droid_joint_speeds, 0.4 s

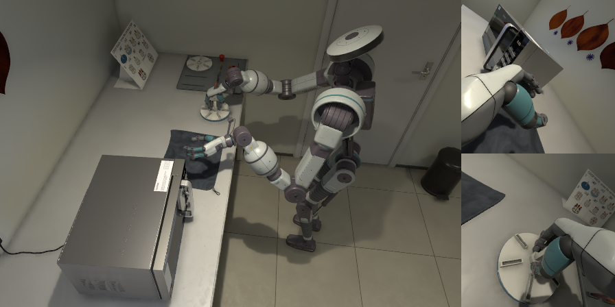R joints 58 16 -41 103 21 -95 36, 731 11 41, -1 0 -100, 99 15 -1, 22, tips 21 33 153, 34 77 154, 9 75 154. L joints 22 12 16 131 -19 -69 101, 648 481 191, 97 0 -26, 0 -100 0, 56, tips 21 -20 153, 34 -96 154, 9 -96 154. Torso joints 538. Base. Camera 40 1543 1439, 24 -64 -73, -93 -37 2

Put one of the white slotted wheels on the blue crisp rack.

[0.00, 0.00, 0.00, -0.01, 0.00, 0.01, 0.00, 0.79, -0.008, -0.041, 0.010, 0.004, 0.023, 0.005, 0.001, 0.016, 0.006, 0.00, 0.00, 0.00, 0.00, 0.00, 0.00, 0.00, 0.53, 0.000, 0.000, 0.000, 0.000, 0.000, 0.000, 0.000, 0.000, 0.000, 0.000, 0.000, 0.000, 0.000]
